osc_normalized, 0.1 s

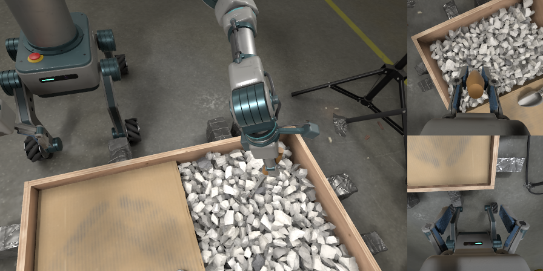R 522 -27 482, 0 0 -100, 0 -100 0, 96. L 691 531 462, 21 42 -88, 90 -44 1, 28. Camera 884 248 981, -50 22 -83, 29 95 8

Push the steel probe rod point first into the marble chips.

[0.000, 0.000, 0.000, 0.000, 0.000, 0.000, -1.00, 0.001, 0.000, 0.000, -0.001, -0.006, 0.050, 1.00]
